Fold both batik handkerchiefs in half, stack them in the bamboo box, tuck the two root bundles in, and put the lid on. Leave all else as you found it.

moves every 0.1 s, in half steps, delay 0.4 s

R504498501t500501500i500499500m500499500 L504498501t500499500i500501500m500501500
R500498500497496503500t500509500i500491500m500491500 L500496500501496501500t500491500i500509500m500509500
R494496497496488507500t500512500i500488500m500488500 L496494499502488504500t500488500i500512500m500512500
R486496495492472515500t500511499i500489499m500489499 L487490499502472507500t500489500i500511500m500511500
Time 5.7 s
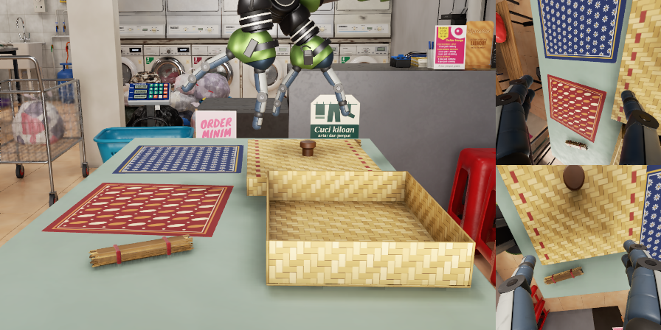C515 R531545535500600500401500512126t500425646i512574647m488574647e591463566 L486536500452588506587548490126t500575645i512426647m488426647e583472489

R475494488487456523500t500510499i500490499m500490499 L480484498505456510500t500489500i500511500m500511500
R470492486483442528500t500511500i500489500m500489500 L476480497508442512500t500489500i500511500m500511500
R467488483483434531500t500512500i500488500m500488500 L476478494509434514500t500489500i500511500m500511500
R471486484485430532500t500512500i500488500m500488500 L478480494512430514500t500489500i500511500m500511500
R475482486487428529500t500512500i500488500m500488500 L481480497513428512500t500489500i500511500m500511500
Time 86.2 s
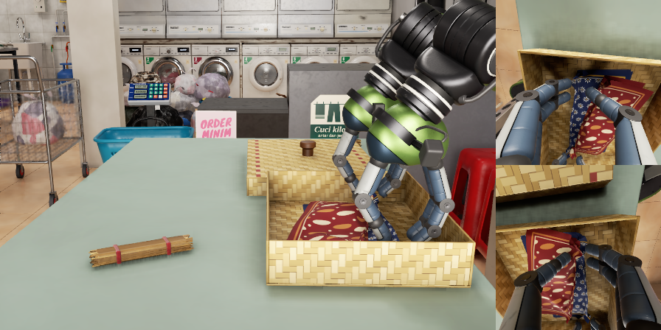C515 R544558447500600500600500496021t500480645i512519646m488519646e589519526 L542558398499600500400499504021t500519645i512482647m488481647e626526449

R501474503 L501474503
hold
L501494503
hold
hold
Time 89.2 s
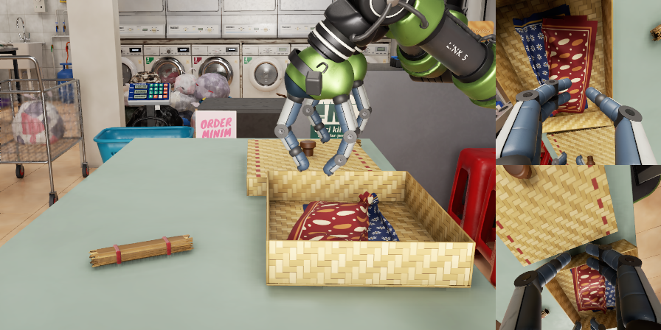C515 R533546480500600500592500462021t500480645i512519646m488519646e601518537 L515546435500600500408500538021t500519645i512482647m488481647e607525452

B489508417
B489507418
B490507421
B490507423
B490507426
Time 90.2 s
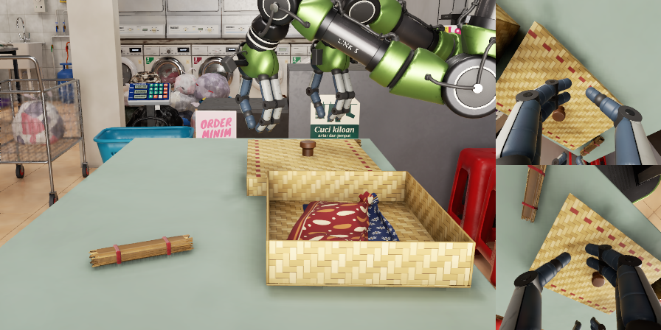C515 R543546538500600500555499417021t500480645i512519646m488519646e631518548 L503546511500600500445500583021t500519645i512482647m488481647e588525474

B496504464
B497502472
B497501481
B498501490
hold
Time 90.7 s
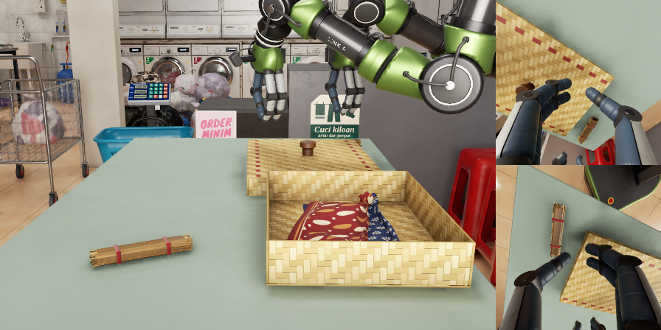C515 R552546553500600499540499408021t500480645i512519646m488519646e641518547 L508546533500600500460500592021t500519645i512482647m488481647e585525483

hold
hold
hold
hold
R509502514500494500500t500496500i500504500m500504500
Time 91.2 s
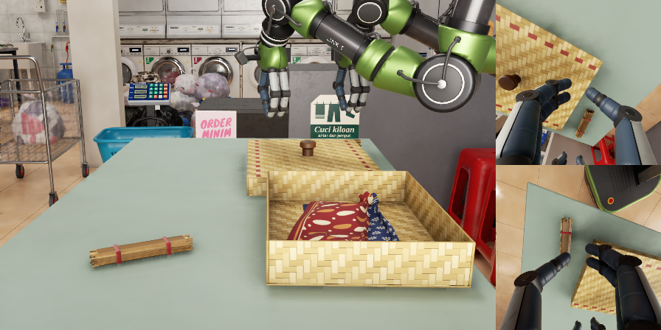C515 R555546557500600500536500407021t500480645i512519646m488519646e643518547 L510546539500600500465500593021t500519645i512482647m488481647e585525484

R514512526500488500500t500490500i500510500m500510500
R519534539500484500500
R520554540501482501500
R517562529i500503500
R511556515
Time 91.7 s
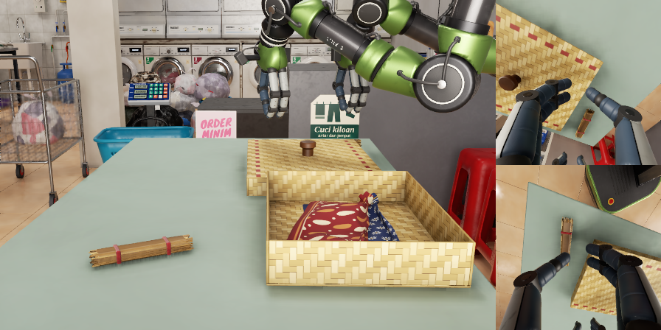C515 R556546558500600500538500408029t500476645i512522646m488523646e644519548 L510546539500600500464500593021t500519645i512482647m488481647e585525484

R504536504
hold
hold
R503500500
hold
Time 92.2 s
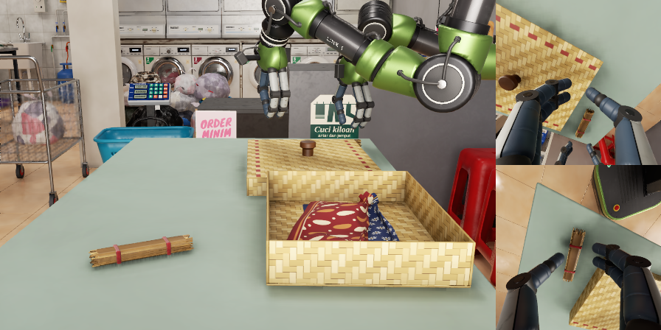C515 R558557564500600500545500411041t500470645i512529646m488529646e651521550 L510546539500600500464500593021t500519645i512482647m488481647e585525484

hold
R502508504500496500500
R500518506500494500500
R500536508500494500500
R500548506500496500500
R502546504
R503536503
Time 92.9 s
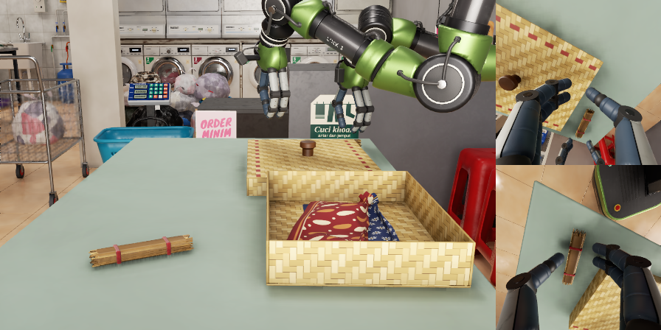C515 R558559564500600500546500411041t500470645i512529646m488529646e651521550 L510546539500600500464500593021t500519645i512482647m488481647e585525484

R501520501
hold
hold
Rt500504500i500496500m500496500
Rt500505500i500495500
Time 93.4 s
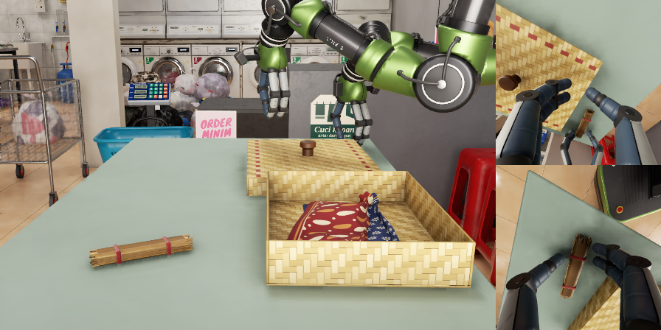C515 R558568565500600500548500413041t500470645i512529646m488529646e652522550 L510546539500600500464500593021t500519645i512482647m488481647e585525484

Rt500505500m500496500
Rt500505500i500495500m500496500
Rt500505500i500495500m500496500
Rt500505500i500495500m500496500
Rt500505500i500495500m500496500
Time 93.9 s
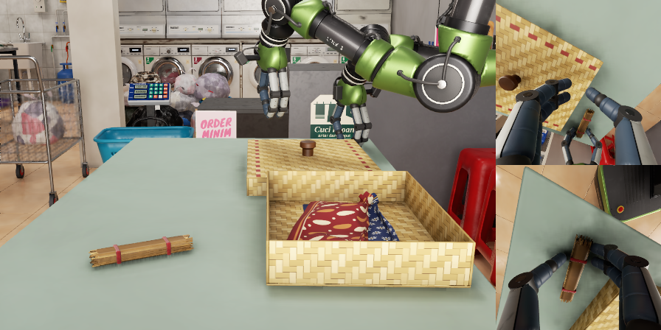C515 R558568565500600500548500413033t500475645i512525646m488525646e652522550 L510546539500600500464500593021t500519645i512482647m488481647e585525484

Rt500499500i500501500m500496500
Rt500498500m500496500
Rm500496500
Rm500496500
Rm500496500
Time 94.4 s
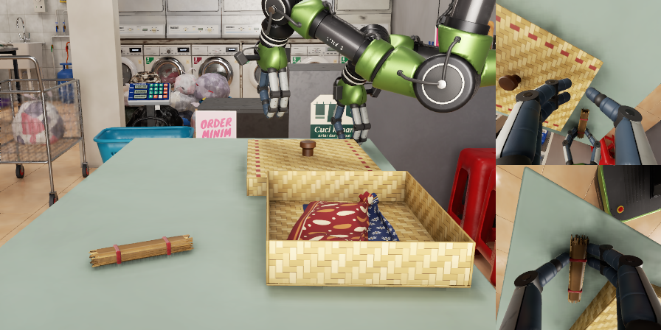C515 R558568565500600500548500412022t500480646i512520647m488520646e652522550 L510546539500600500464500593021t500519645i512482647m488481647e585525484

Rm500496500
Rm500495500
Rt500504499i500497499m500498499
Rt500511497i500492498m500495498
Rt500516494i500488497m500491496
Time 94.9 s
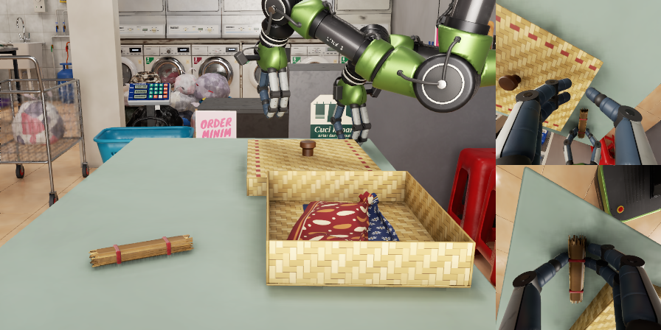C515 R558568565500600500548500413023t500478646i512522647m488514647e652522550 L510546539500600500464500593021t500519645i512482647m488481647e585525484

Rt500515494i500490497m500488495
R503496500i500489496m500485494
R503488500
R503474500
R503450500i500490497
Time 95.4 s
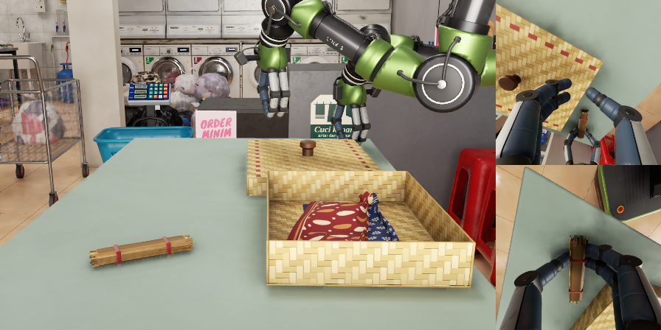C515 R558568565500600500548500413017t500482644i512518646m488514647e652522550 L510546539500600500464500593021t500519645i512482647m488481647e585525484

R503428500
R503414500
R501412499
R501426499
R503446500
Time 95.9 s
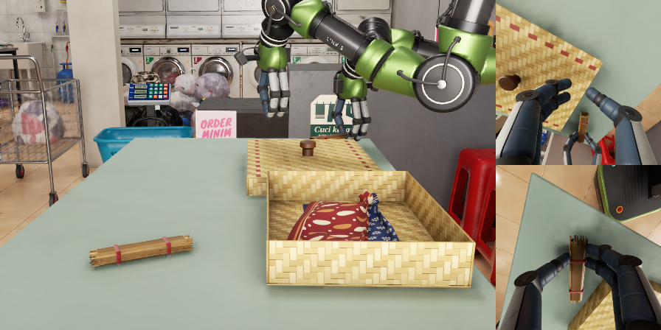C515 R558561565500600500548500413017t500482644i512518646m488514647e652522550 L510546539500600500464500593021t500519645i512482647m488481647e585525484

R503470500
hold
hold
R503498500
hold
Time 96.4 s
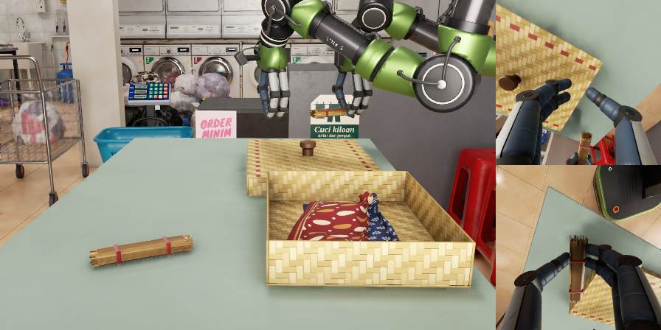C515 R558547565500600500548500413017t500482644i512518646m488514647e648520550 L510546539500600500464500593021t500519645i512482647m488481647e585525484

hold
B499502501
B494506503
B488513505
B481521508
B475527512
B470533515
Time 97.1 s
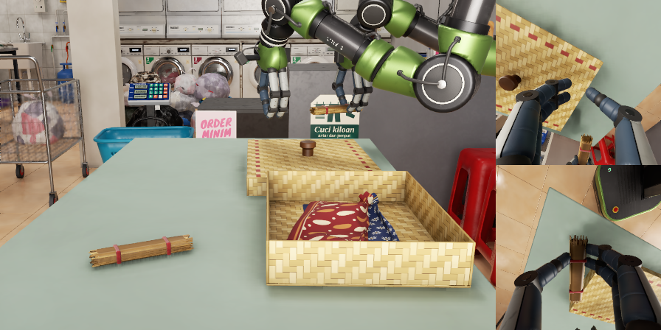C515 R558547565500600500549500413017t500482644i512518646m488514647e648520548 L510546539500600500464500593021t500519645i512482647m488481647e585525483

B465538517
B461542519
B458545520
B456548521
B454550522
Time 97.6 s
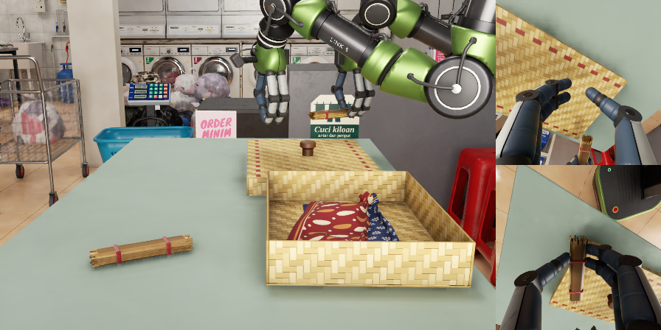C515 R554547542500600500552500415017t500482644i512518646m488514647e644520527 L507545514500600500460500592021t500519645i512482647m488481647e585525458

Rt500512496i500489496m500484493 B453551523
B453551523
B454549522
B457546521
B460543519
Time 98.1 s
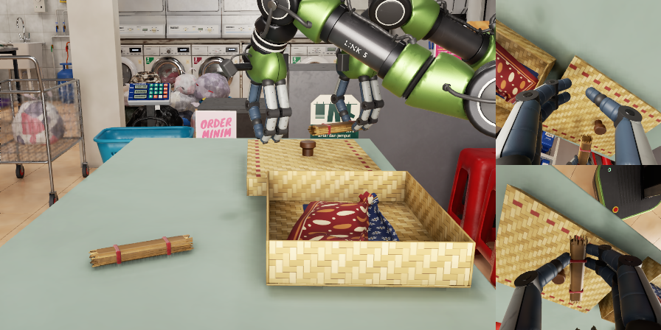C515 R548547494500600500560500420017t500482644i512518646m488514647e639520490 L504546462500600500452500588021t500519645i512482647m488481647e586525417

B464539517
B469534515
B474529513
B480523510
B486516507
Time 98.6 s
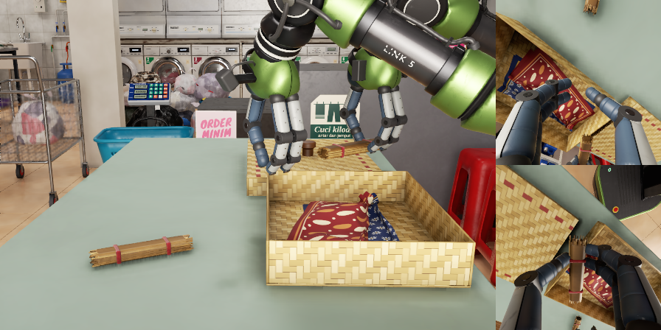C515 R547547452500600501565500424017t500481645i512517645m488514646e638520456 L505546417500600500446500584021t500519645i512482647m488481647e590525379

B492508504
hold
hold
hold
hold
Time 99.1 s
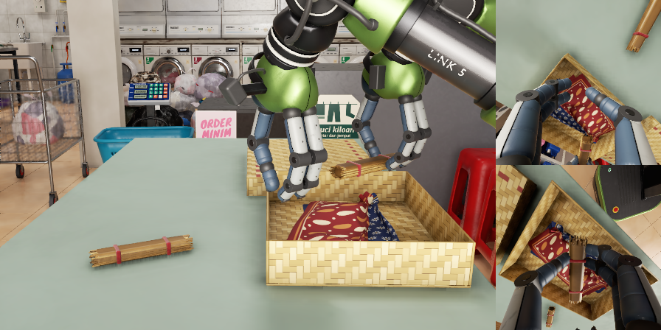C515 R547547434500600501568500427017t500481645i512517645m488514646e638520441 L507546397500600500443500582021t500519645i512482647m488481647e593525362

hold
hold
hold
hold
R500500507500508500500
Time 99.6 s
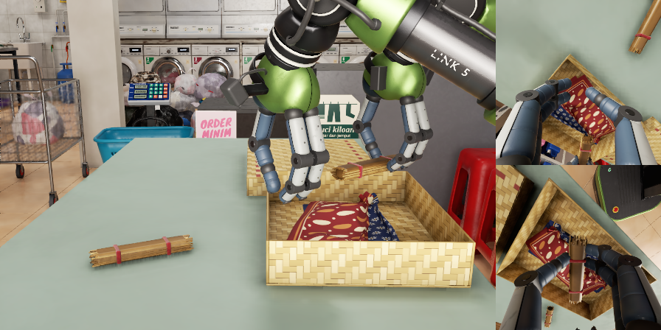C515 R547547434500600500568500427017t500481645i512517645m488514646e638520441 L507546397500600500443500582021t500519645i512482647m488481647e593525362

R496502512500518500500
R490506521500532500500
R485510532500546500500
R483518535500550500500
R484528534501548502500
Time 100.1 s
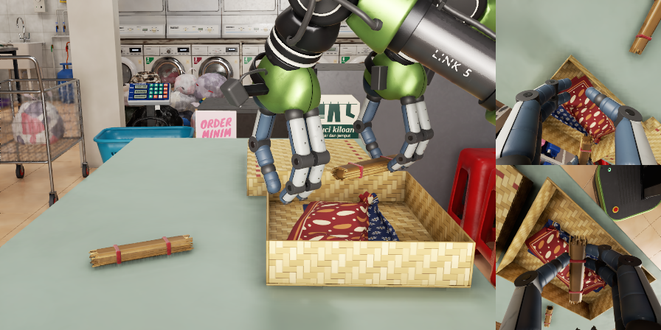C515 R547547434500600500566500425017t500481645i512517645m488514646e637520441 L507546397500600500443500582021t500519645i512482647m488481647e593525362

R489544524501534502500 L503498501
R497558514500520500500
R501568504
R504570502
R503558501
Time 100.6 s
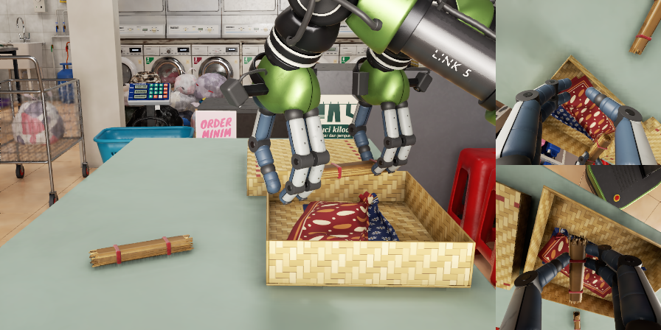C515 R543552441500600500538500407017t500481645i512517645m488514646e632518441 L507546397500600500443500582021t500519645i512482647m488481647e593525362

R503542501499500503500t500510497i500492497m500488495
Rt500503499i500497499m500496499
Rt500499500i500501500m500501500
Rt500498500i500502500m500502500
R503500501t500497500i500504500m500503500
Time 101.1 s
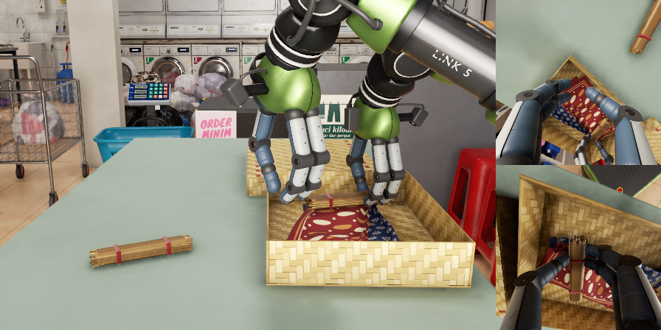C515 R543565442501600500534500406017t500481645i512517645m488514646e633518442 L507546397500600500443500582021t500519645i512482647m488481647e593525362

Rt500497500i500504500m500504500
Rt500496500i500504501m500508500
Rt500498500
Ri500502501m500505500
Rt500499500
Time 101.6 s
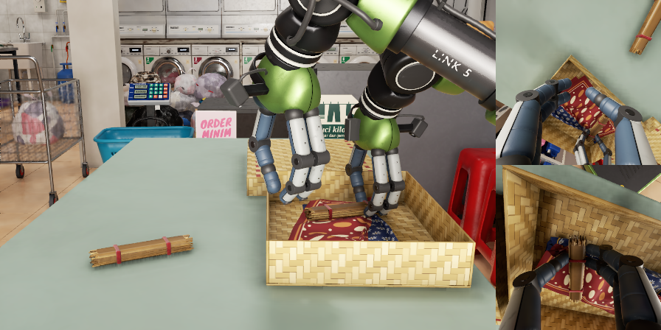C515 R543567442500600500534500406023t500478645i512520646m488516646e634519442 L507546397500600500443500582021t500519645i512482647m488481647e593525362

Ri500501500
Ri500501500
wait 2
R502482499
R503464501
R503430501 L500498500
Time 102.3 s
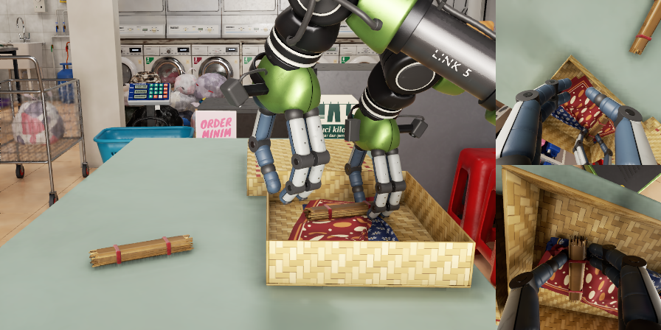C515 R543567442500600500534500406033t500474645i512524647m488524647e634519442 L507546397500600500443500582021t500519645i512482647m488481647e593525362

R502408503 L494498502t500504500i500496500m500496500
R504402507 L474498508500504500500t500511500i500489500m500490500
R506416513 L448500513500508500500i500490500
R511442519 L415500520500514500500
R512464526 L390502525500516500500
R514478529 L374502531501518502500
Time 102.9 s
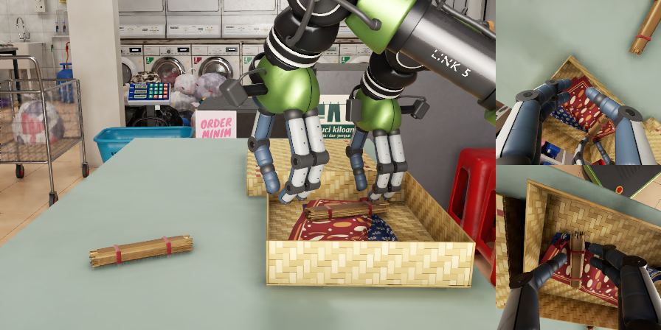C515 R543553442499600500534500406033t500474645i512524647m488524647e632518441 L505546397500600500443500582029t500524646i512478647m488478647e592525362

R516482531 L369502530501520502500
R514484529 L371504530501520502500
R514484529 L376508527501520502500
R511488524 L400528523501516502500
R509490518 L427548517
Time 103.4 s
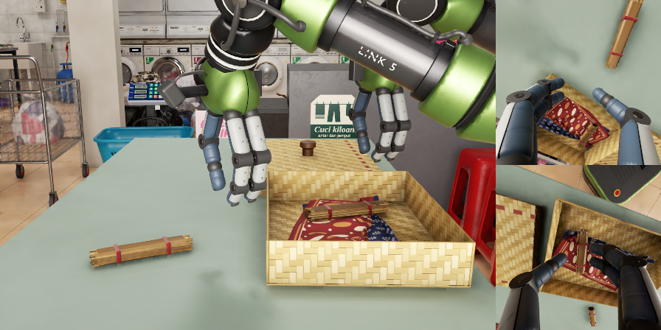C515 R545545446500600500534500406033t500474645i512524647m488524647e632518443 L485547402501600500452501588042t500530646i512471647m488471647e570517367

L459558511499506503500
L483552504
L497532502
L503516501501500502500
hold
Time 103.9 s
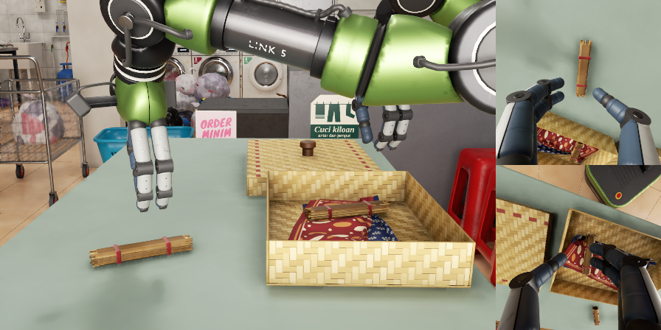C515 R547542451500600500535500406033t500474645i512524647m488524647e633518444 L463553407501600500463501593042t500530646i512471647m488471647e552505371

hold
hold
hold
L504500502500496500500
L506506501500494500500
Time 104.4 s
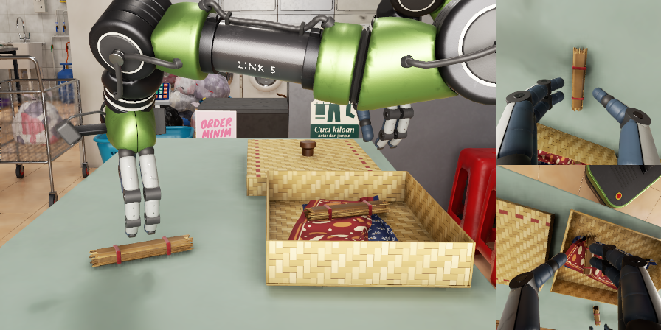C515 R547542451500600500534500406033t500474645i512524647m488524647e633518444 L461558407500600500464500593042t500530646i512471647m488471647e552505371

L507518503500490500500
L507528503500490500500
L505538504501492502500
L504540502
L503534501
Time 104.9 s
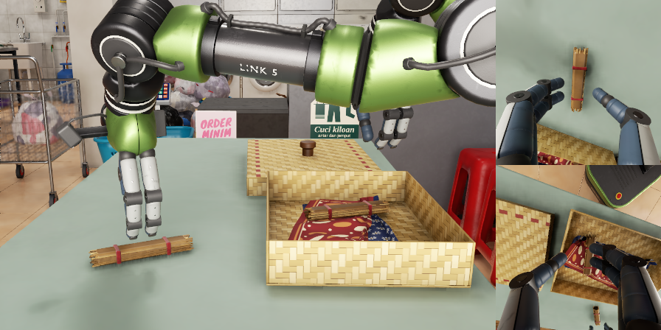C515 R547542451500600500534500406033t500474645i512524647m488524647e633518444 L462560407500600500461500592042t500530646i512471647m488471647e553505371

L503524501500498500500
hold
hold
hold
Lt500496500i500505500m500505500
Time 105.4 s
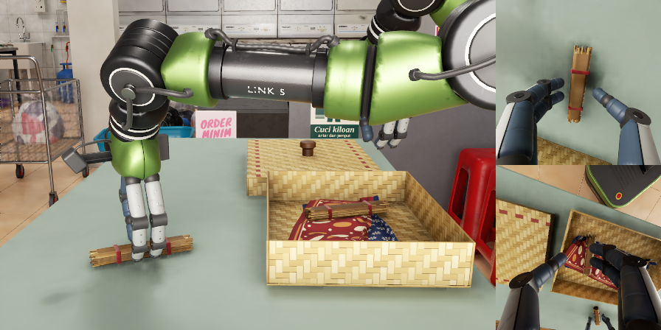C515 R547542451500600500534500406033t500474645i512524647m488524647e633518444 L462568408500600500457500591042t500530646i512471647m488471647e554506371

Lt500495500i500506500m500506500
Lt500495500m500506500
Lt500495500i500506500m500506500
Lt500495500i500506500m500506500
Lt500495500i500506500m500506500
Lt500495500i500506500m500506500
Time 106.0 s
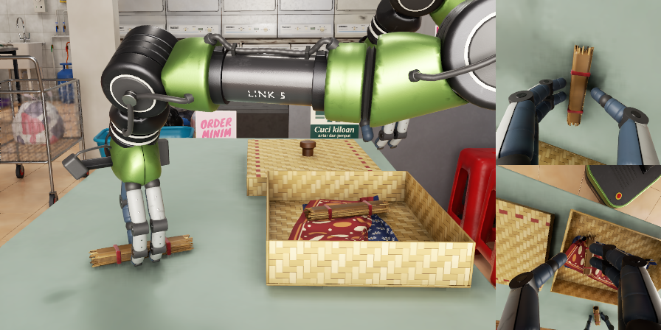C515 R547542451500600500534500406033t500474645i512524647m488524647e633518444 L462568408500600500457500590032t500525645i512476647m488477647e553506371

Lt500495500i500506500m500506500
Lt500499500i500506500m500501500
Lt500499499i500502499m500503499
Lt500492497i500505497m500507497
Lt500486495i500509496m500511496
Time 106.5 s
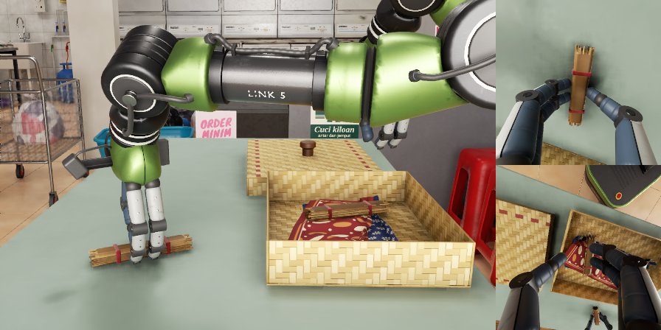C515 R547542451500600500534500406033t500474645i512524647m488524647e633518444 L462568408500600500457500590019t500520646i512483647m488483648e553506371

L503496501t500482493i500512495m500514494
L503486501m500514495
L503470501t500484494
L502442499i500513496
L504420499
L512408499498502501500
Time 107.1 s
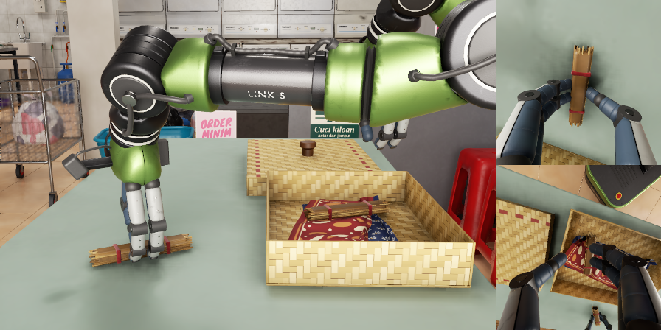C515 R547542451500600500534500406033t500474645i512524647m488524647e633518444 L462568408500600500457500590016t500518645i512484646m488484647e554506371

L524410501498504501500
L553430501500510500500
L582454501500516500500
L610476499499522498500
L624488499499524498500
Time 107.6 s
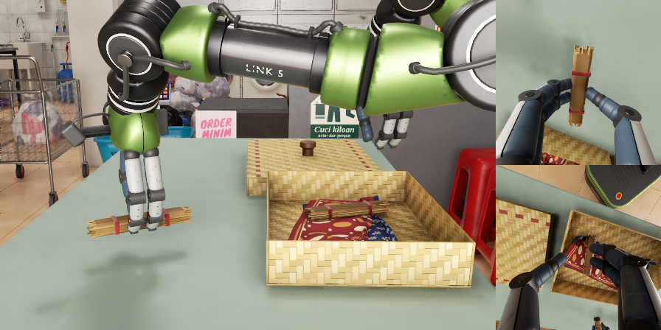C515 R547542451500600500534500406033t500474645i512524647m488524647e633518444 L463555408500600500458500591016t500518645i512484647m488484647e555507371

L633496498499526498500
L636498498501526497500
L637500500501526497500
L636500498499526498500
L637500500500528500500
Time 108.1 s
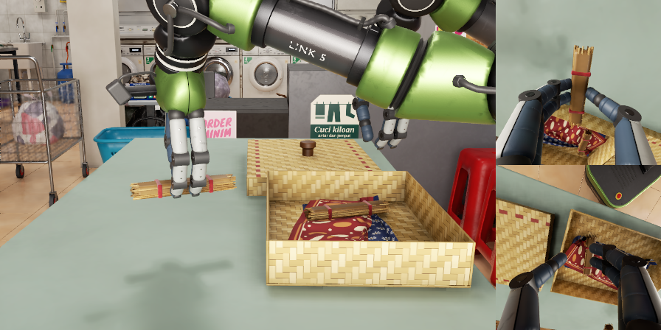C515 R547542451500600500534500406033t500474645i512524647m488524647e633518444 L482547407499600500470500595016t500518645i512484647m488484647e570517369

L634500500499528498500
L631500499499526498500
L623500500501524497500
L601500500501520497500
L572500500501514497500
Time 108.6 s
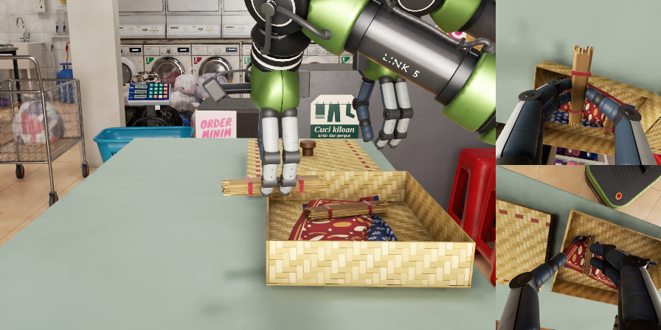C515 R547542451500600500534500406033t500474645i512524647m488524647e633518444 L513547407499600500490500600016t500518645i512484647m488484647e591524364

L542498501500508500500
hold
hold
hold
hold
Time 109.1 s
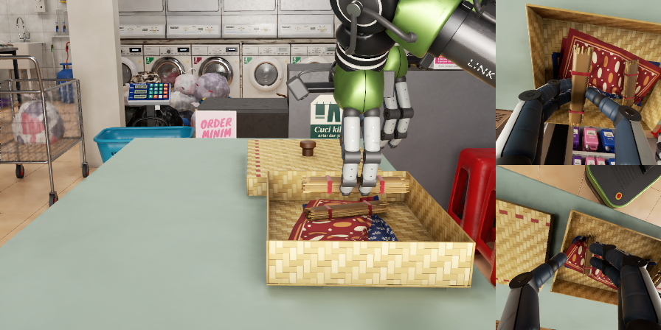C515 R547542451500600500534500406033t500474645i512524647m488524647e633518444 L531547407500600500503500600016t500518645i512484647m488484647e604527360

L502506499
L502514499
L503530501
L503544501
L503556501
